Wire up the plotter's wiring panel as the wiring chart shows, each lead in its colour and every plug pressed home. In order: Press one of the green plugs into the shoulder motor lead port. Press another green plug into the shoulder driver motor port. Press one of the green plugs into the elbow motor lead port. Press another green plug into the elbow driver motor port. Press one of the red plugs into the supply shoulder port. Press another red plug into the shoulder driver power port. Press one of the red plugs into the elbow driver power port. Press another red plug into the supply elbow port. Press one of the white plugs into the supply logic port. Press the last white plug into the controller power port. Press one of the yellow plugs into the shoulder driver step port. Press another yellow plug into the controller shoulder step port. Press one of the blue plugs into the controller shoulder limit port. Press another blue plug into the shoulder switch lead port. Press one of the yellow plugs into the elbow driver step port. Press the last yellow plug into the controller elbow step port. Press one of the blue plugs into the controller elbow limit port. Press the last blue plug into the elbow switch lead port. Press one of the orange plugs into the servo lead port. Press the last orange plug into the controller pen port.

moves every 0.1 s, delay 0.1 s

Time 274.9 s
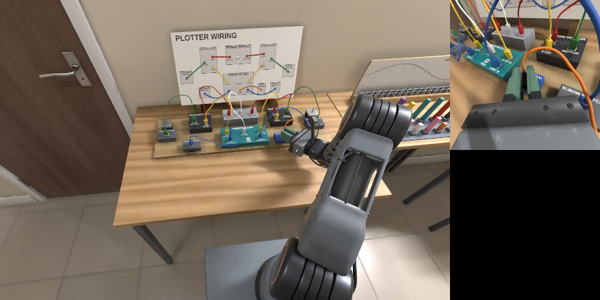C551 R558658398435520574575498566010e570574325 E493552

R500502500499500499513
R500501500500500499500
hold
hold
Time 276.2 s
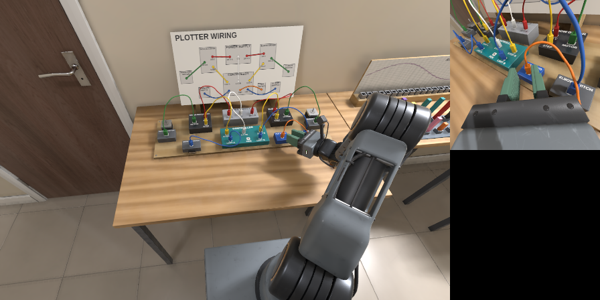C552 R564653388427530562566506575023e572568317 E493552

R515484480467480484500
R520486479467483479500
R527489478469488473500
R534491476472492468500
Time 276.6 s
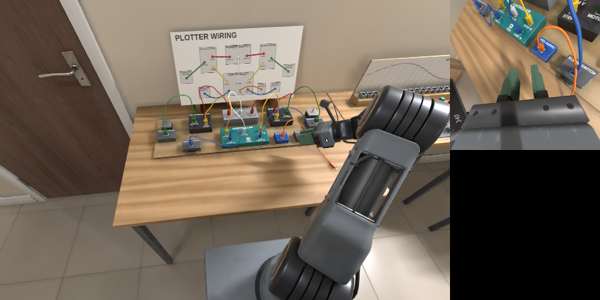C552 R571647379429568519550530581023e568561313 E493552

R543494473477495464500
R549496471482497461500
R550501472487500460500
R546507475492501461500
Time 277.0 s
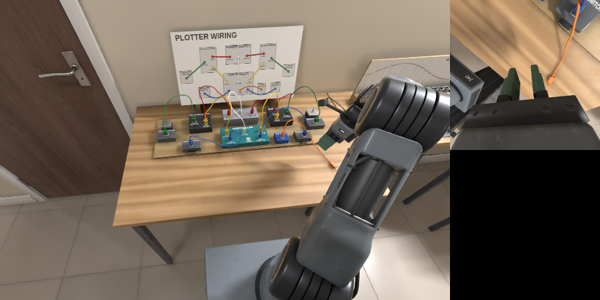C552 R592645366479597489563522574023e564555309 E493552

R537515482497501467500
R526520488500501475500
R514519494500500486500
R505515498
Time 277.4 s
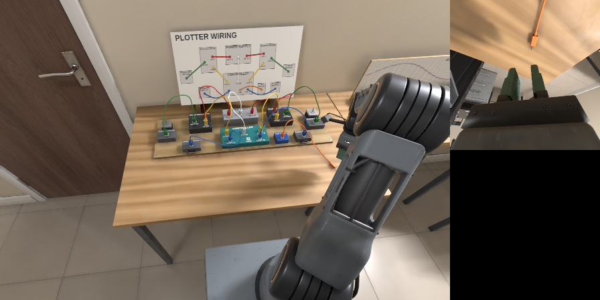C552 R604651360513598486569501572023e562553308 E493552

hold
R500503500
hold
hold
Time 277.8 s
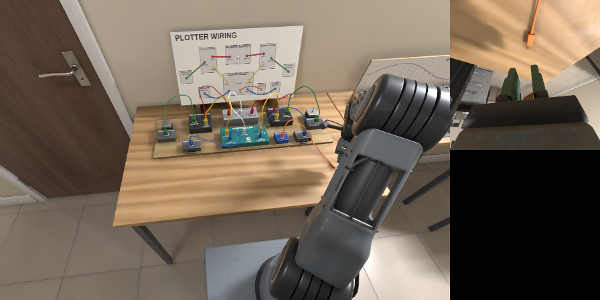C552 R604654360515598486569500573023e562554309 E493552

R498499506500503500500
R496499511500507500500
R495502517500514500500
R495507519500520500500
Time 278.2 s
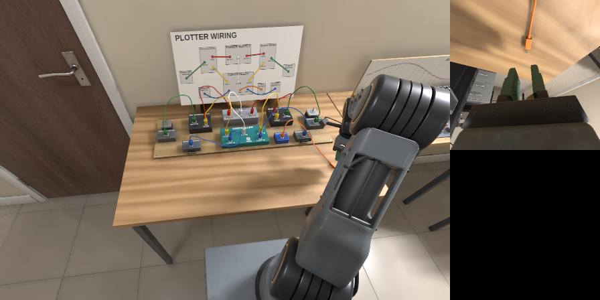C552 R603654364514598485576500565023e562556312 E493552

R496515517500520500500
R496521512500515500500
R498519507500508500500
R499513503
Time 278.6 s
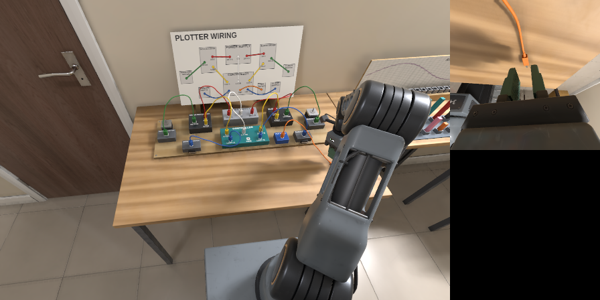C552 R602662370510598481589500546023e564563318 E493552

R500506500
hold
hold
R500500500
R500501500500500500497
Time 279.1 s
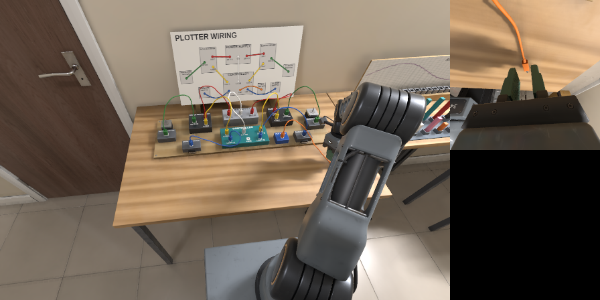C552 R602663370510598482589500546023e565564319 E493552

R500507500
R500512500
R500516500
R500517500
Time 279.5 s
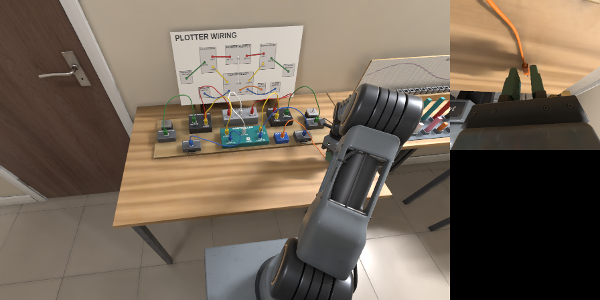C552 R602668370510598482589500546020e565566320 E493552

R500514500
R500508501
R500503500
hold
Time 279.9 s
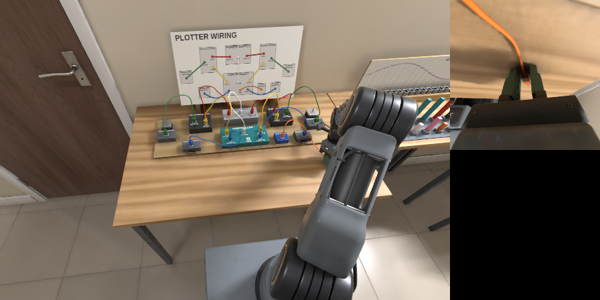C552 R602672370510598482589500546020e566568322 E493552

hold
R500500500500500500479
hold
hold
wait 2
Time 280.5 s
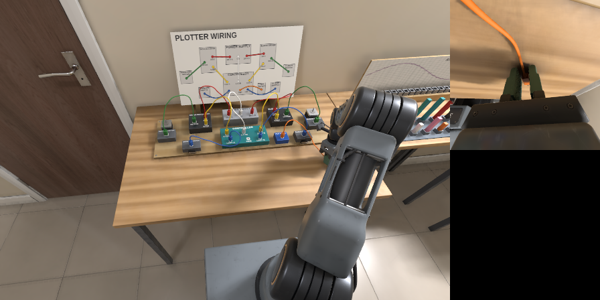C552 R602672370510598482589500546011e566568322 E493552

hold
hold
hold
R500494500
R499486500
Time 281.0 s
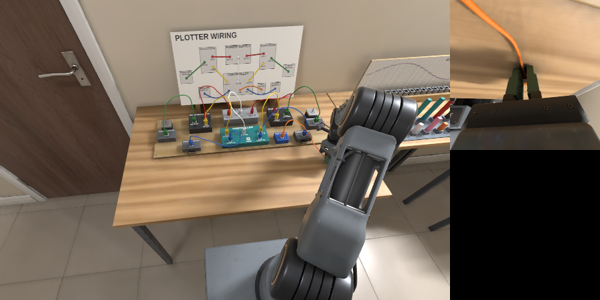C552 R602671370510598482589500546010e566568321 E493552

R496473501502500500500
R491461502504501500500
R484453504512504499500
R476452506521507499500
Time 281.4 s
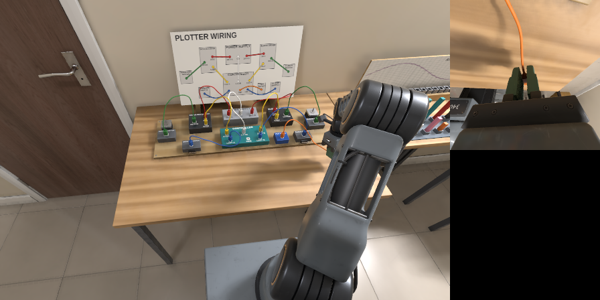C552 R598656371510599490590495544010e561558314 E493552

R467457507526509501500
R459465507527510502500
R452477506527510504500
R445487505526510505500
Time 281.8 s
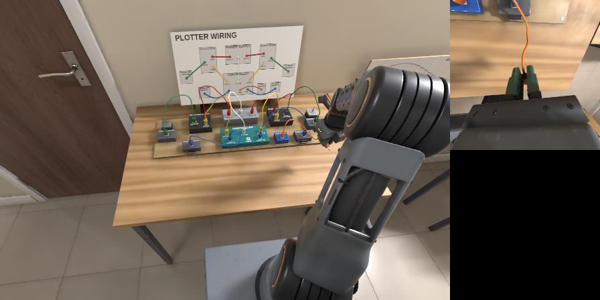C552 R581641374510596527595483527010e550543297 E493552

R441496503523509506500
R439503502520508506500
R437507503518506506500
R436509504517506506500
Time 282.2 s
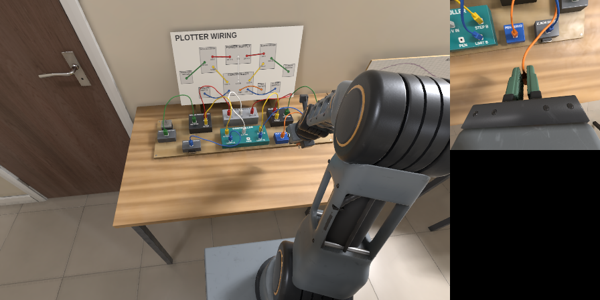C552 R552641376507582557599486508010e541539289 E493552

R435510508518507505500
R435508512520508504500
R439507515523511503500
R447507517525514502500
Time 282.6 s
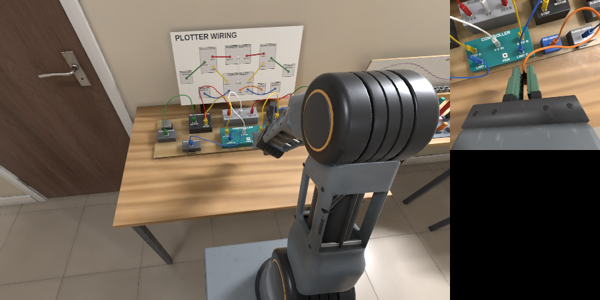C552 R529644380512564576599491493010e531542295 E493552

R462506518525517500500
R477504517525518498500
R494502516523519497500
R505502517521519497500
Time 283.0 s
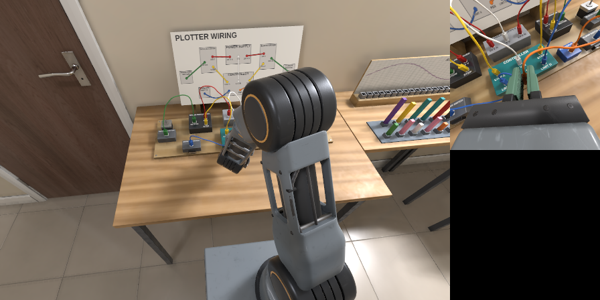C552 R518646387534535587593497465010e516552309 E493552

R511506520514514497500
R512512521507507498500
R509514515
R504513507501500500500
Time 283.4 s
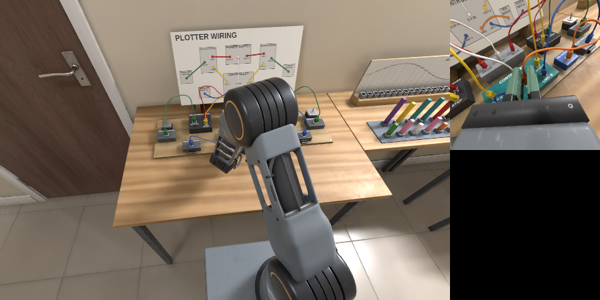C552 R523650395547521586588500452010e513562319 E493552

R501507502
hold
R500500500
hold
hold
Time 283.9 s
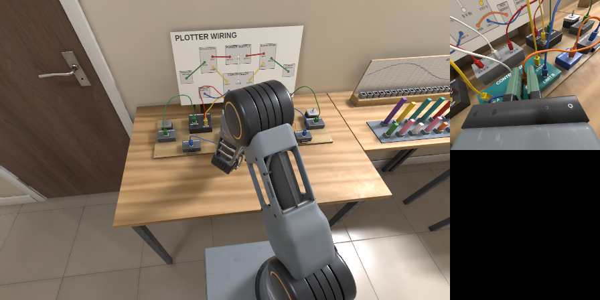C552 R523652395547521586588500452010e513564320 E493552

hold
R500502500
R500504500
R501505500
R501505500
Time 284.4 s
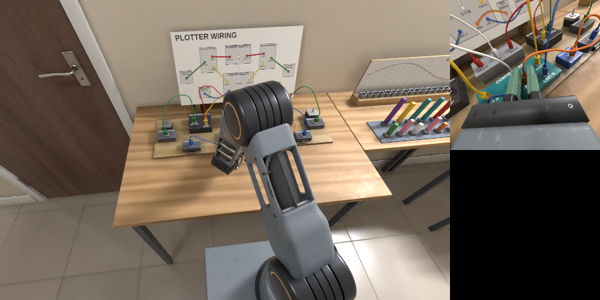C552 R523654395547521586588500452010e512565321 E493552

R500505500
R500505500
R500506500
R500507500
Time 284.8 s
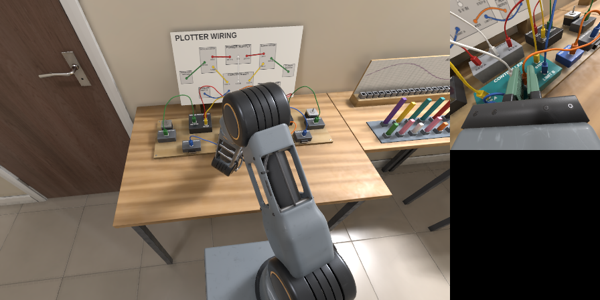C552 R523655395547521586588500452010e512566322 E493552

R500507500
R500507500
R500509501
R500510501498500501500
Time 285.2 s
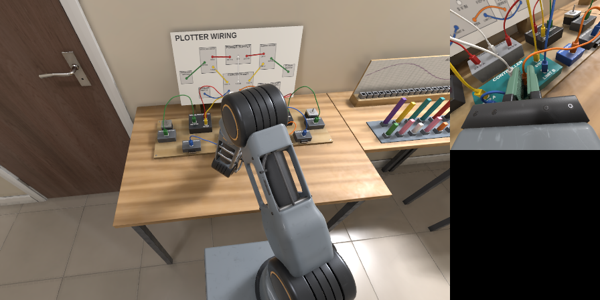C552 R523656395547520586588500452010e511568323 E493552

R500511501497500501500
R500510501
R500510501497500502500
hold
